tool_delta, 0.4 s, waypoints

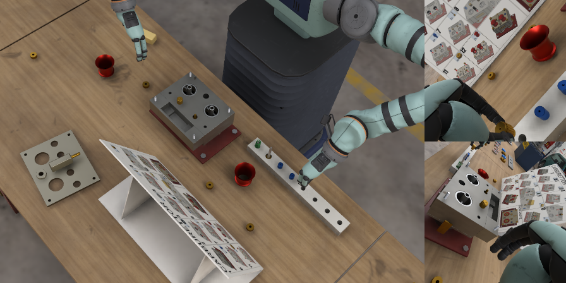R -130 1177 977, 1 100 0, 38 0 -93, 54, tips 13 6 105, 18 73 105, 3 72 105. L 321 1274 637, 0 100 0, 77 0 64, 4, tips 13 -27 105, 13 -50 105, 6 -37 55. Base. Camera 2143, 5 86 50, 100 -6 0

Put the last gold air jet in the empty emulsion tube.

R500500500500500500501t500500500i500500500m500500500 L506497428500500500496t501487496i502513495m500500499 B500500500
